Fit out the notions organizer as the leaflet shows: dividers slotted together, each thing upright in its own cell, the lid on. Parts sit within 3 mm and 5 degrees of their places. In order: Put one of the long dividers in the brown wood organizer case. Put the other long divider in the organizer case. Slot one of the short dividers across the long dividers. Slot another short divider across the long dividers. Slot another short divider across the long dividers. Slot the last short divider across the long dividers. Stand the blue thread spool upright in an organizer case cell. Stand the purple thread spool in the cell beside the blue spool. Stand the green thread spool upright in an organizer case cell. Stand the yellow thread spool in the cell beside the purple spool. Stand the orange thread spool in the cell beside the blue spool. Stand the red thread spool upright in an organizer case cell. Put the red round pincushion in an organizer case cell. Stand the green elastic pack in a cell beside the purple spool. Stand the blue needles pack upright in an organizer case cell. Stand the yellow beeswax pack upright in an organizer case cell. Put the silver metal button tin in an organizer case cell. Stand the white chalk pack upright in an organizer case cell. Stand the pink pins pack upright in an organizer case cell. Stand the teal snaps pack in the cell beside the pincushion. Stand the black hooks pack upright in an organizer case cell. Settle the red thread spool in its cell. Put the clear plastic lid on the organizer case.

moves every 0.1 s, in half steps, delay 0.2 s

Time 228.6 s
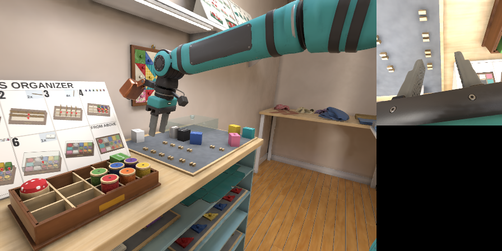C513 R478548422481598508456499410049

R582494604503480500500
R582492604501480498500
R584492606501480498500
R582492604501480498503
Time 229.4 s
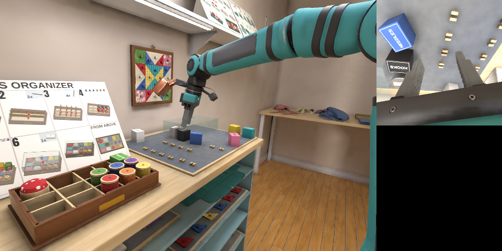C513 R503547454480598505476500403052

R535538542501492498500
R520540519
R509530508
hold
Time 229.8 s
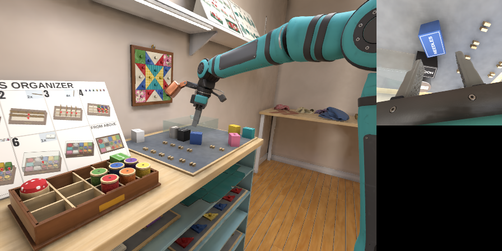C513 R511551464479598504483500402052

R501504498500500500500
hold
hold
hold
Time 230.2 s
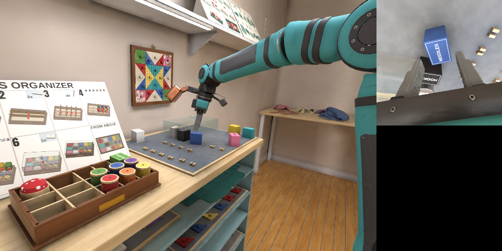C513 R511554465479598504483500401052

hold
hold
R501496496
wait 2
R503504497
R501512498
R501524498
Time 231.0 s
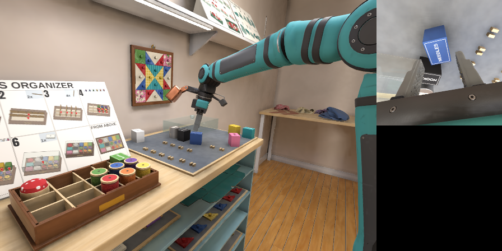C513 R511554465479598504483500401052

R501532498
R503534497
R503528497
R503518497
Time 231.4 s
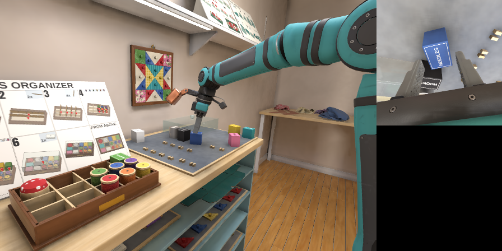C513 R511558465479598503483500401052

hold
hold
hold
hold
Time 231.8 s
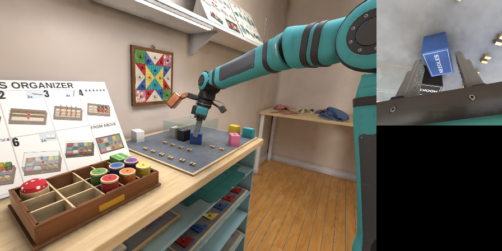C513 R511561465479598504483500401052

R501496498500500500481
hold
hold
hold
hold
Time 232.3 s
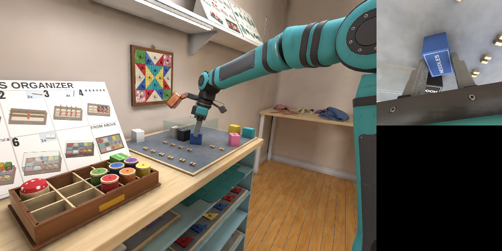C513 R511561465479598503483500401038

hold
R501484498
R501470498
R501446498
R499428494503500500500
R488414480501502498500
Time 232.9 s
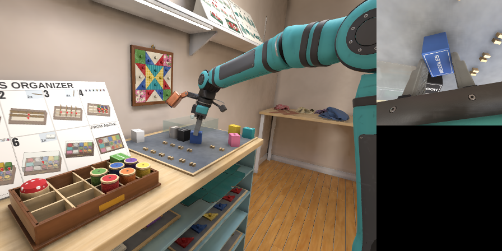C513 R511558465479598503483500401038

R472412459501506498500
R453432435501510498500
R436458414500512500500
R427480400500514500500
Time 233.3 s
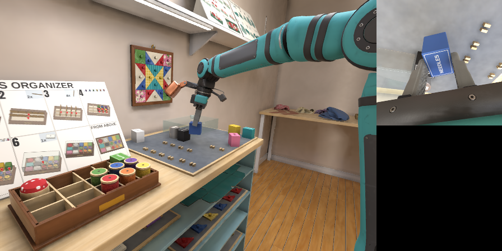C513 R508546461480598505481501402038

R422492394499514502500
R422498394499516502500
R422496394499516502500
R423496392499516502500
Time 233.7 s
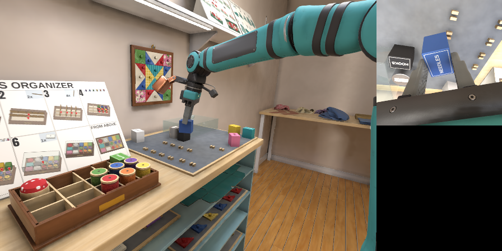C513 R497544446481598506474501404038

R423498392500514500500
R423496389500514500500
R423494389500514500500
R421496391499516502500
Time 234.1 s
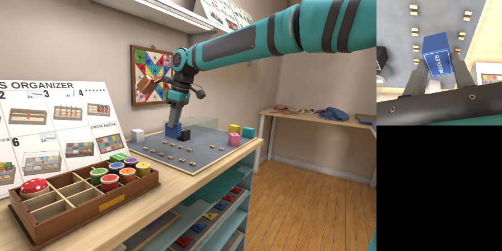C513 R483544429482598508465501406038

R420498392499516502500
R420498392500516503500
R420496392500516503500
R423496392500516503500
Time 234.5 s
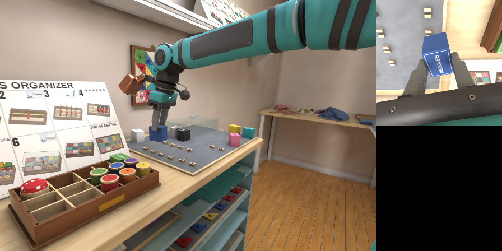C513 R472544415482598509458501409038

R421496391499516502500
R421496391499514502500
R419496391499514502500
R419496391499514502500
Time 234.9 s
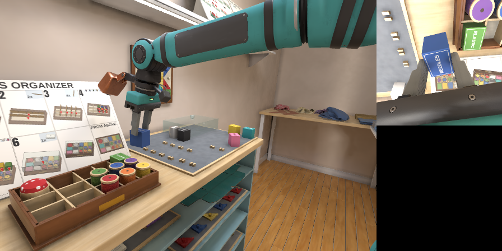C513 R460544399482598511451501413038

R420498392499516502500
R422498394499516502500
R425500394499516502500
R434508407499514502500
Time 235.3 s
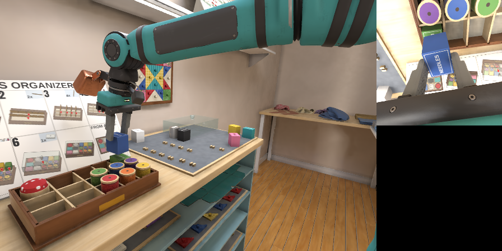C513 R446544382483598512443500418038

R447520423499510502500
R464532449500508500500
R482536472
R495528488
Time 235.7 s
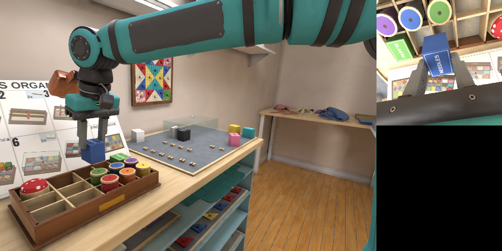C513 R439547371483598513439500421038

hold
hold
hold
hold
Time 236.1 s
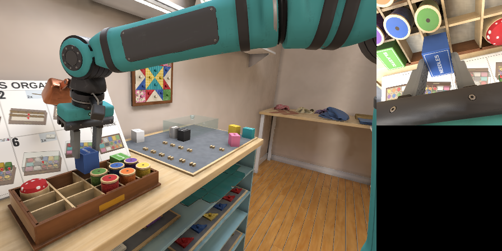C513 R438550370484598513438500422038

hold
hold
R502498501
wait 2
R502500501
R502504501
R502508501
R500512500
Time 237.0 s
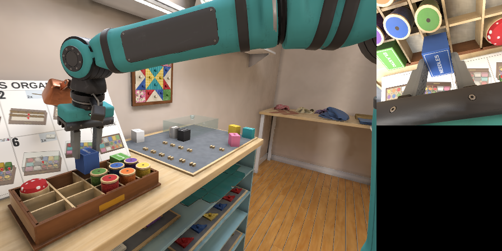C513 R438551370484598513438500422038

R500514500
R500514500
R500514500
R503514500
